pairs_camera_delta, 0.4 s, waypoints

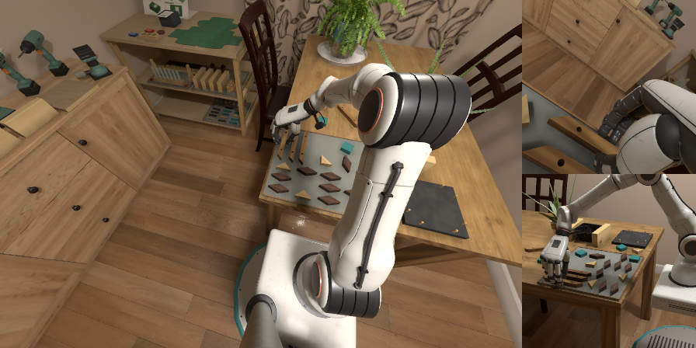R 106 -158 842, -1 53 85, -96 -23 13, 23, tips 21 45 177, 33 90 179, 9 88 178, -14 57 93, -30 55 84. Base. Camera 668, 0 -52 -85

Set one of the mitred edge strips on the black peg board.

position x=+1 y=+2 z=+2 rotation rx=-0.1 ry=+0.3 rz=-0.2 grip=-20 thumb thumb_x=+1 thumb_y=+10 thumb_z=-3 index index_x=-1 index_y=-8 index_z=-2 middle middle_x=+0 middle_y=-6 middle_z=-2 ring ring_x=+0 ring_y=+0 ring_z=-1 little little_x=+0 little_y=+1 little_z=-1 | base forward=+0 left=+0 turn_left=+0.0
